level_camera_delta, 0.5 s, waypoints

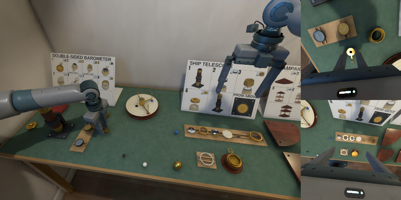R 325 323 402, 0 100 0, 99 0 -17, 128. L -246 609 440, 0 100 0, 27 0 96, 33. Base. Head 10 42. Camera 628, 0 67 74, 100 0 0

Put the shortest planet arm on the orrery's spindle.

R500500500 L500438500500500500467 B500500500 E499500
